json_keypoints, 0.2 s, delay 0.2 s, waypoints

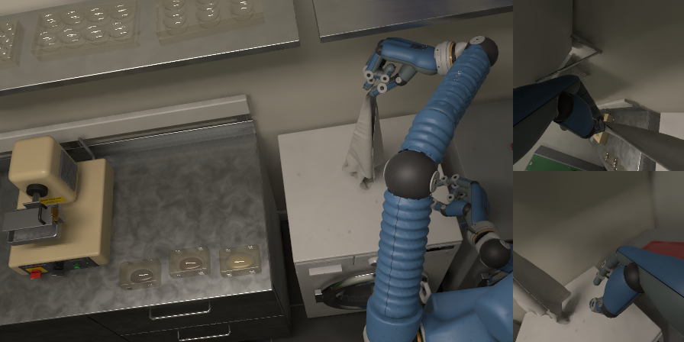R 537 13 192, 58 58 -57, 71 -70 0, 19, tips 27 43 198, 39 108 200, 2 69 119, -19 65 107. L 718 209 585, -10 60 -80, -69 -62 -38, 0, tips 26 -60 199, 31 -84 201, 11 -72 101, -18 -69 90. Camera -227 442 1847, 50 8 -86, -9 -99 -14
{"right": {"points": [468.0, -57.0, 260.6, 523.2, 27.0, 192.2, 551.2, -0.7, 192.1], "thumb": [26.5, 43.2, 198.0], "index": [39.1, 107.8, 200.4], "middle": [1.5, 69.4, 118.5], "ring": [-18.9, 65.0, 107.0]}, "left": {"points": [729.7, 137.5, 680.8, 710.8, 203.1, 581.6, 724.6, 215.5, 589.1], "thumb": [26.2, -60.3, 198.6], "index": [30.8, -83.8, 200.5], "middle": [11.1, -71.8, 101.5], "ring": [-18.5, -69.1, 89.6]}}

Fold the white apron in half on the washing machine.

{"right": {"points": [467.5, -56.9, 261.2, 523.0, 26.6, 192.4, 550.5, -0.7, 192.4], "thumb": [26.7, 43.2, 198.0], "index": [38.8, 107.6, 200.3], "middle": [1.8, 70.0, 119.6], "ring": [-19.9, 64.8, 106.8]}, "left": {"points": [730.1, 139.0, 680.1, 710.7, 204.9, 581.1, 724.7, 217.3, 588.7], "thumb": [27.0, -70.3, 195.8], "index": [31.9, -74.9, 197.9], "middle": [11.1, -71.3, 101.7], "ring": [-18.5, -69.2, 89.6]}}
